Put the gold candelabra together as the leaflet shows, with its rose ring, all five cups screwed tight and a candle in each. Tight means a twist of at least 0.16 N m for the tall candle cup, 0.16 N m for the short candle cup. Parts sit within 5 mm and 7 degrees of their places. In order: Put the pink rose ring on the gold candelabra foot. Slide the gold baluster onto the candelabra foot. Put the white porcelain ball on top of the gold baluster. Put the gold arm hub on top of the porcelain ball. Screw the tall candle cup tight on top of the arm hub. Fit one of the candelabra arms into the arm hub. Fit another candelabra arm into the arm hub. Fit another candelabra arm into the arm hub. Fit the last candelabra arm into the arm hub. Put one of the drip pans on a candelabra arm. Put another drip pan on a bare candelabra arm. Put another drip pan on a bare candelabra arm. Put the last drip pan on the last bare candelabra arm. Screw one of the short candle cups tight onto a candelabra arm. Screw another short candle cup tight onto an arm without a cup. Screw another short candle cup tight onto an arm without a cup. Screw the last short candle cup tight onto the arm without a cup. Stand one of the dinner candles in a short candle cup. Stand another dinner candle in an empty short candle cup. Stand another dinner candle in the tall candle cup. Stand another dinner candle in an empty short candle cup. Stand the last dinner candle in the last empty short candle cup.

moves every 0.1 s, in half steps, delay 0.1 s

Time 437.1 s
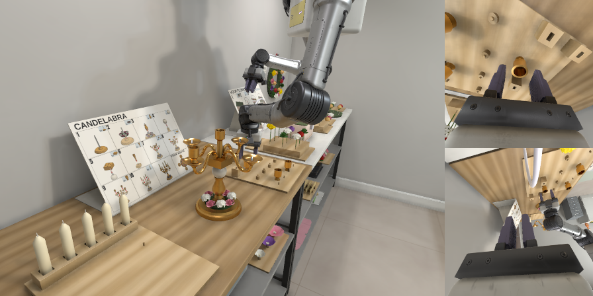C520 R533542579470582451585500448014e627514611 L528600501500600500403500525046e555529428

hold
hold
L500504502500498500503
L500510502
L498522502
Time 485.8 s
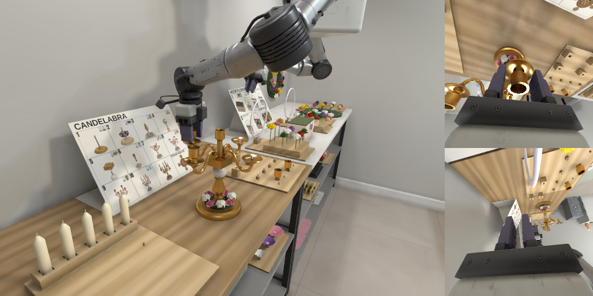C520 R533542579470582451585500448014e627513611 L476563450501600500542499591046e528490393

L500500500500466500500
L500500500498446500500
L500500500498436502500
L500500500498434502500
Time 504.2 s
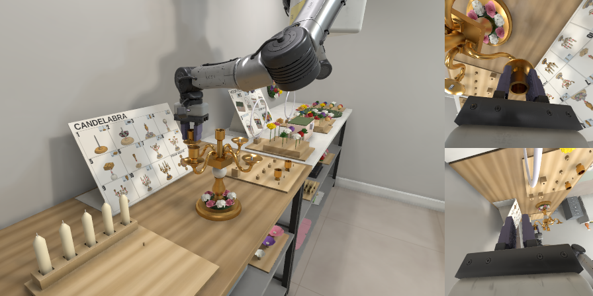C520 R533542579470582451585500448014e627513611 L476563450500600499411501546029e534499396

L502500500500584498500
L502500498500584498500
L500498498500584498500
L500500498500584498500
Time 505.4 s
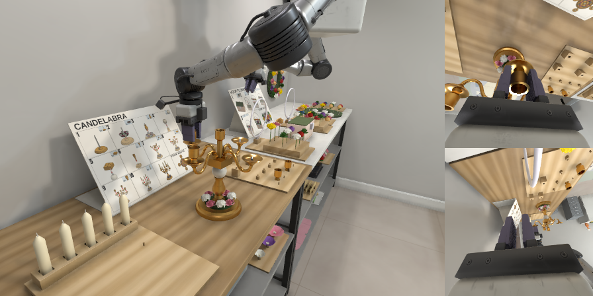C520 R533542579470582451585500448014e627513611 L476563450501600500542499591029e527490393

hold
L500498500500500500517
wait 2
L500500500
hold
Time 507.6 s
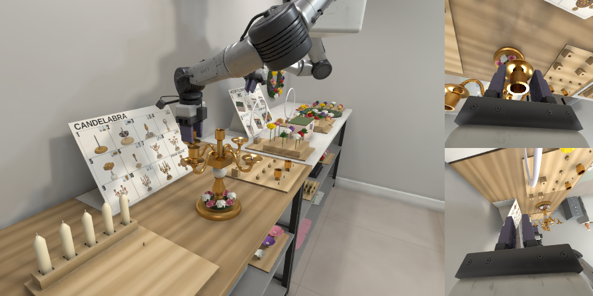C520 R533542579470582451585500448014e627513611 L476563450501600500542499591042e527490393

L500500500500500500505
L500500500500500500505
L500500500500500500505
L500500500500500500505
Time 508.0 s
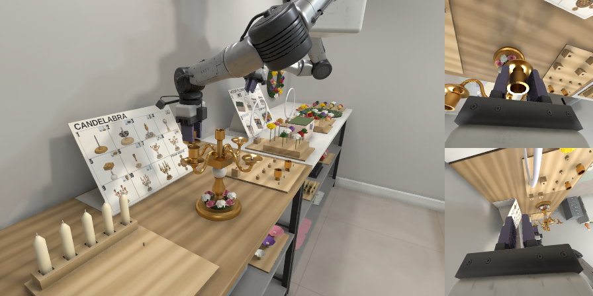C520 R533542579470582451585500448014e627513611 L476563450501600500542499591032e527490393

L500500500500500500505
L500500500500500500505
L500500500500500500505
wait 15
L500500500500500500516
hold
hold
hold
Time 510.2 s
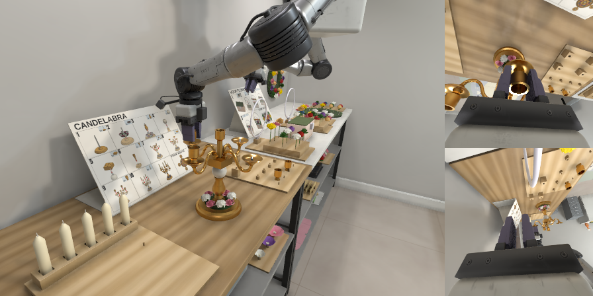C520 R533542579470582451585500448014e627513611 L476563450501600500542499591029e527490393

hold
hold
hold
hold
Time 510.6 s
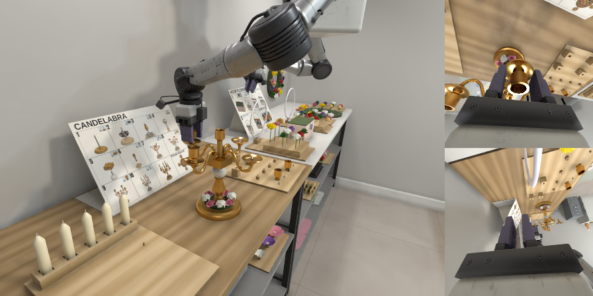C520 R533542579470582451585500448014e627513611 L476563450501600500542499591045e527490393

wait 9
L500500500500490500500
L500500500500466500500
L500500500500446500500
L500500500498436500500
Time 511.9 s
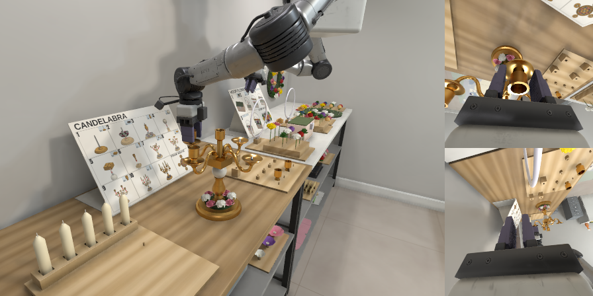C520 R533542579470582451585500448014e627513611 L476563450501600501523499597045e528491393

L502500500498434500500
L500500500498434500500
L500500500500434500500
L500500500500434500500
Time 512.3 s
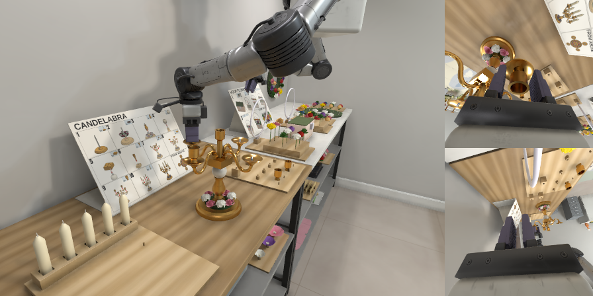C520 R533542579470582451585500448014e627513611 L476563450501600500476500597045e530493394

L500500500498436500500
L500500500498436500500
L500500502498434500500
L500500500500434500500
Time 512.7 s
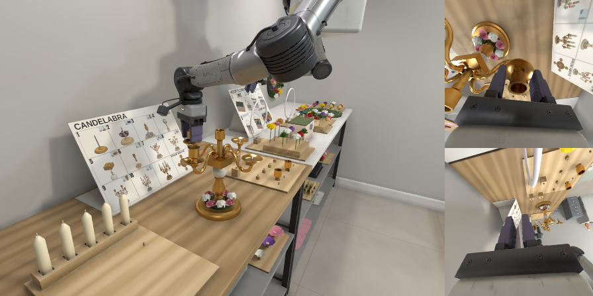C520 R533542579470582451585500448014e627513611 L476563450501600500435501576045e532496395

L500500500500434500500
L500500500498434500500
L500500500498436500500
L500502500500436500500
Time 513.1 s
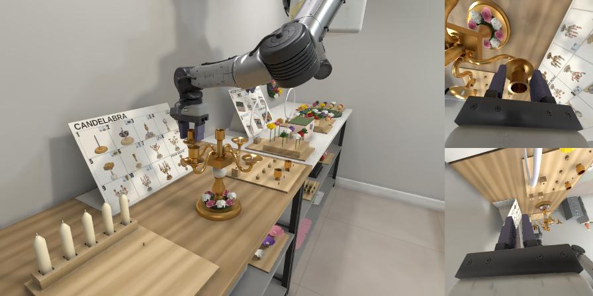C520 R533542579470582451585500448014e627513611 L476563450501600500408501539045e534499396

L500502500500434500500
L500500500498434500500
L500500502498436500500
L500500500498436500500
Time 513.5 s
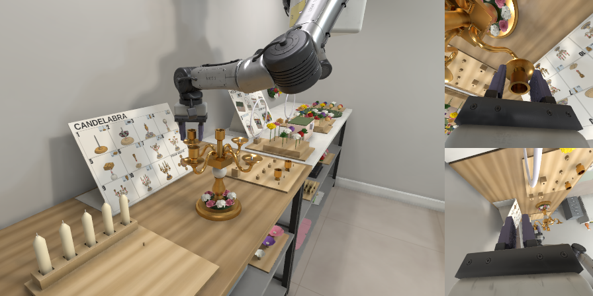C520 R533542579470582451585500448014e627513611 L476563450501600500400501494045e536502397

L502500500498434500500
L500500500500434500500
L500500500500436500500
L500500498498434500500
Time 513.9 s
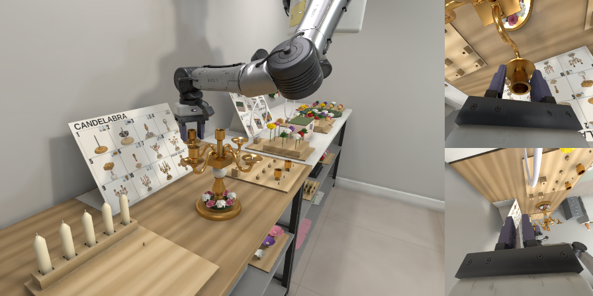C520 R533542579470582451585500448014e627513611 L476563450502600500414501449045e539506399

L500500500498434500500
L500500500498434500500
L500500500500436500500
L500500500500446500500
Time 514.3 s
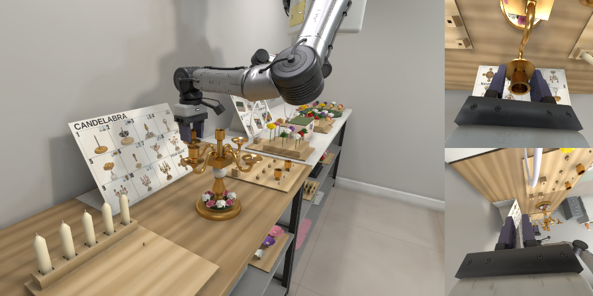C520 R533542579470582451585500448014e627513611 L476563450502600500446501416045e541510402

L500500500500468500500
hold
hold
hold
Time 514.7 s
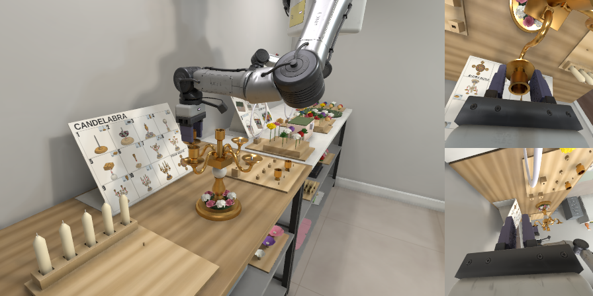C520 R533542579470582451585500448014e627513611 L476563450502600500458501409045e542511403

hold
hold
hold
L500500500500500500496
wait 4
L500500500500500500496
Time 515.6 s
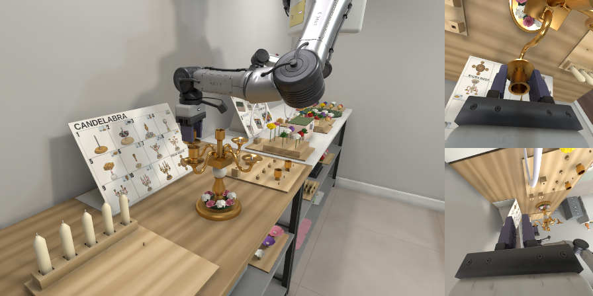C520 R533542579470582451585500448014e627513611 L476563450502600500458501409041e542511403

hold
L500500500500500500496
hold
L500500500500500500496
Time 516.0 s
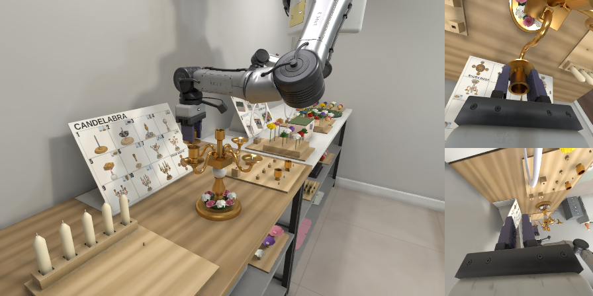C520 R533542579470582451585500448014e627513611 L476563450502600500458501409033e542511403

hold
L500500500500500500496
hold
L500500500500500500496
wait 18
L500500500500506500500
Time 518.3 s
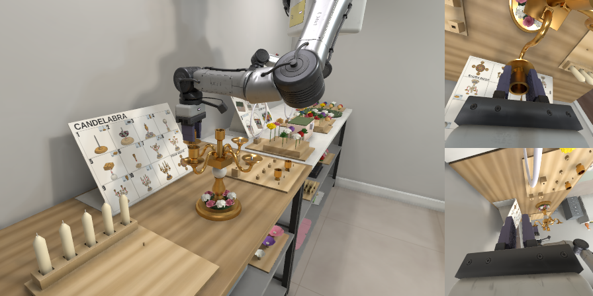C520 R533542579470582451585500448014e627513611 L476563450502600500458501409029e542511403

L500500500500516500500
L500500500500528500500
L500500500500532500500
L500500500500534500500
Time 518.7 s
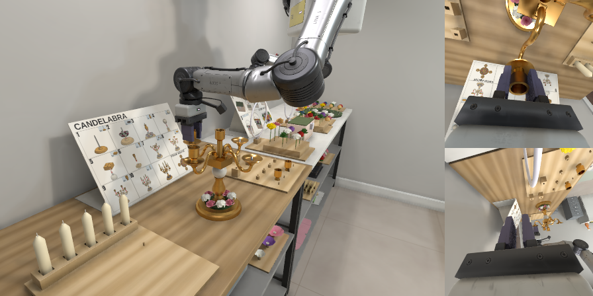C520 R533542579470582451585500448014e627513611 L476563450502600500444501417029e541509402

L500500500500532500500
L500500500500532500500
L500500500500532500500
L500500500502534500500
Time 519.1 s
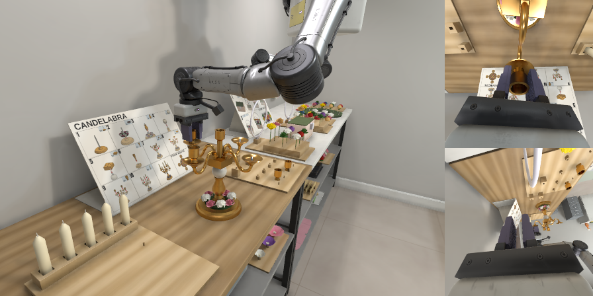C520 R533542579470582451585500448014e627513611 L476563450502600500427501432029e540508401

L500500500502534500500
L500500500500532500500
L500500500500532500500
L500500500500532500500
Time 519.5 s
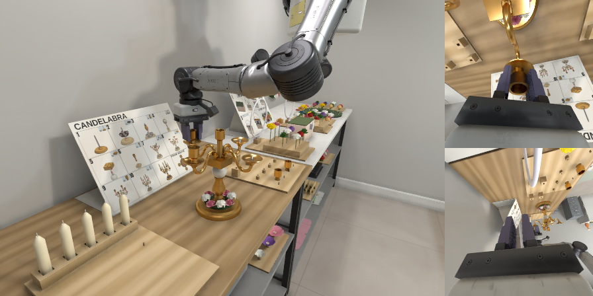C520 R533542579470582451585500448014e627513611 L476563450501600500413501451029e539506399

L500500500500534500500
L500500500500532500500
L500500500502532500500
L500500500502532500500
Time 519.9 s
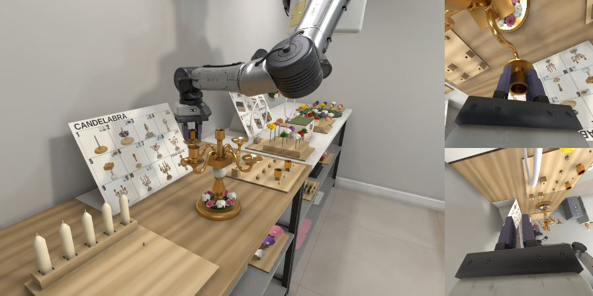C520 R533542579470582451585500448014e627513611 L476563450501600500404501472029e538504398

L500500500500532500500
L500500500500528500500
L500500500500516500500
hold
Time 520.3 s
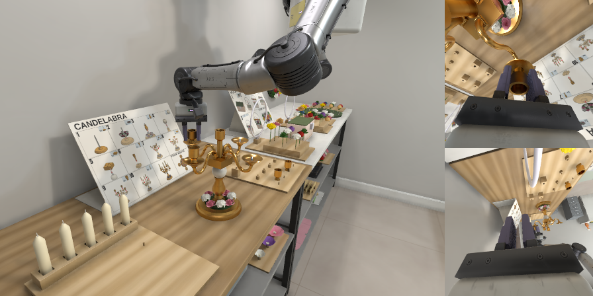C520 R533542579470582451585500448014e627513611 L476563450501600500400501491029e537502397

hold
L500500500500512500500
L500500500500540500500
L500500500502566500500
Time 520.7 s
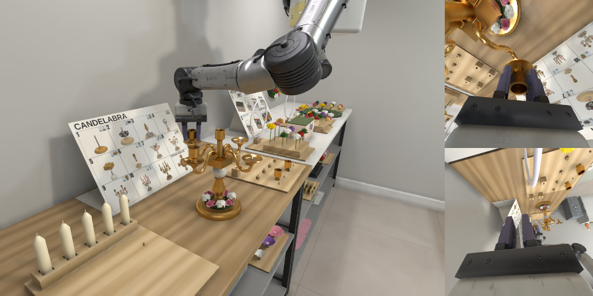C520 R533542579470582451585500448014e627513611 L476563450501600500400501502029e536502397

L500500500502578500500
L500500500502578500500
L500500500500578500500
L500500500500580500500
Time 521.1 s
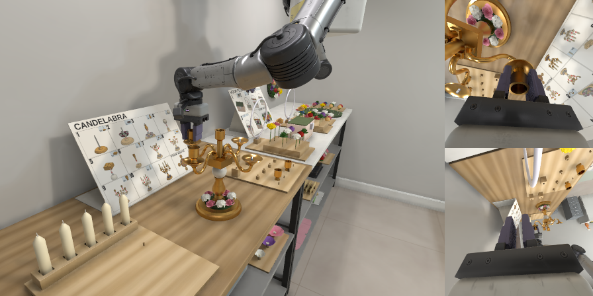C520 R533542579470582451585500448014e627513611 L476563450501600500416501554029e533498395

L500500500500580500500
L500500498500580500500
L500500498500572498500
L502500498500554498500
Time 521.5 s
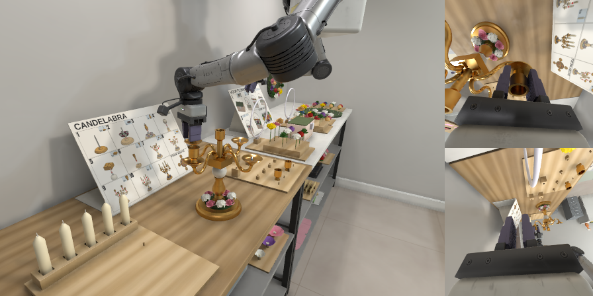C520 R533542579470582451585500448014e627513611 L476563451501600500456500590031e531495394

L502502498500536498500
L502500498500528500500
L502500498500526500500
L502500500500526500500
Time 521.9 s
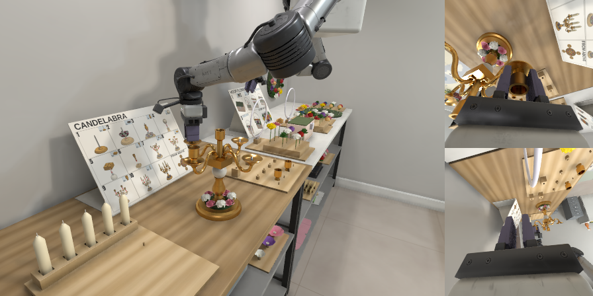C520 R533542579470582451585500448014e627513611 L476563451501600501478500597029e530493394

L500500500500526500500
L498500498498526500500
L501500496498526500500
L500500498500534500500
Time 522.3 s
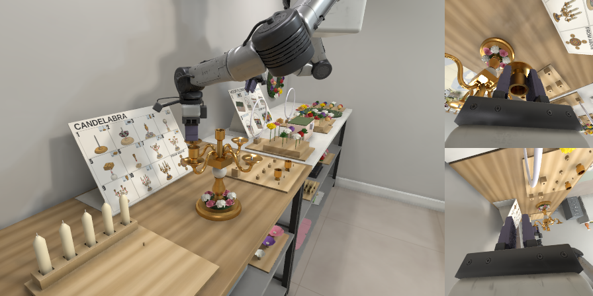C520 R533542579470582451585500448014e627513611 L476563451501600501495499600030e529492394

L502502498500554500500
L502502498500572500500
L502502498500568500500
L502500500500540498500
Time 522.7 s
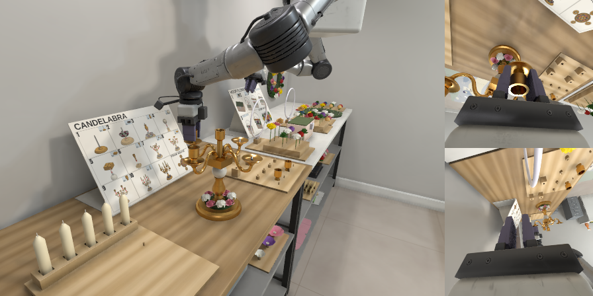C520 R533542579470582451585500448014e627513611 L476563451501600501537499593029e527490393

hold
L500500500500502500500
hold
L500500500500500500516
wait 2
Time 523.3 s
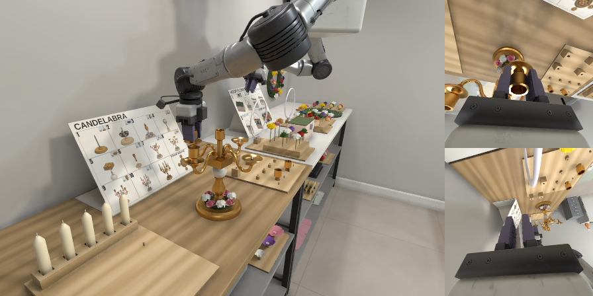C520 R533542579470582451585500448014e627513611 L476563451502600501542499591029e527490393

hold
hold
hold
hold
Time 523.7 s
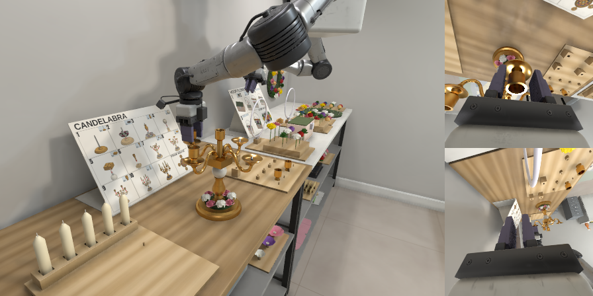C520 R533542579470582451585500448014e627513611 L476563451502600500542499591045e527490393

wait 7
L500500500500490500500
L500500498500466500500
L500500498498446500500
L500500498498436500500
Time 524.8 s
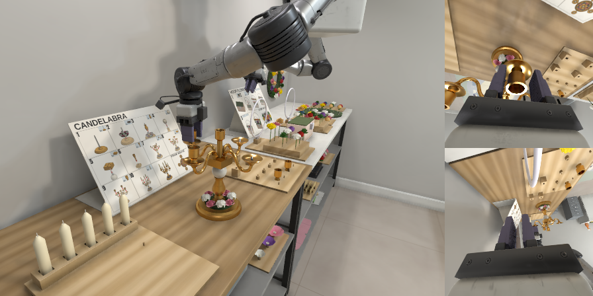C520 R533542579470582451585500448014e627513611 L476563451502600501528499596045e528491393

L502500500500434500500
L502500500500434500500
L502500498498434500500
L500500500498436500500
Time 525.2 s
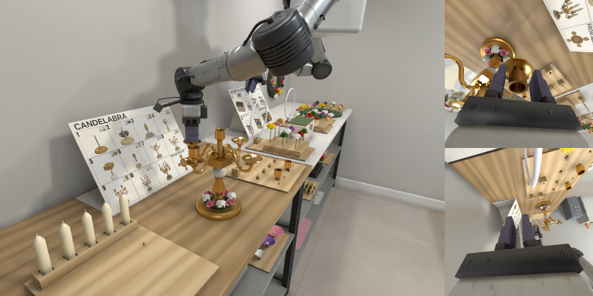C520 R533542579470582451585500448014e627513611 L477563451502600501482500598045e530493394

L500500500498436500500
L500500500500434500500
L500500500500434500500
L500500500500434500500
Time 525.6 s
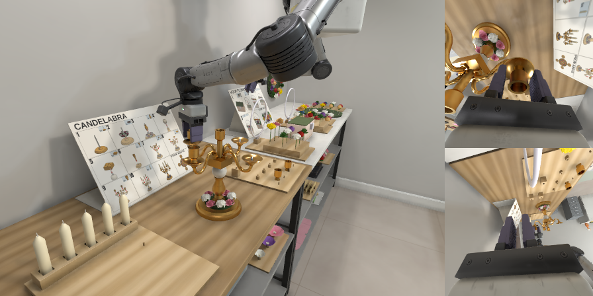C520 R533542579470582451585500448014e627513611 L477563451501600501439500580045e532496394

L500500500498436500500
L500500500498436500500
L500500500498434500500
L500500500498434500500
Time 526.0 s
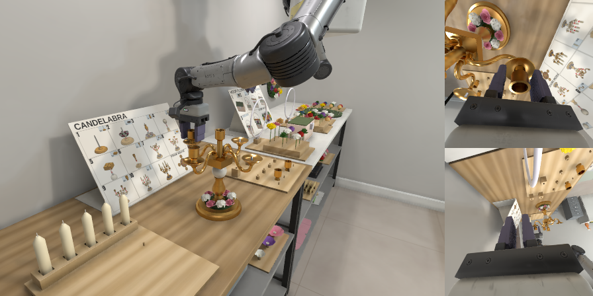C520 R533542579470582451585500448014e627513611 L477563451501600500410501544045e534499396

L498500500500434500500
L500500500500436500500
L500502500498436500500
L500500500498436500500
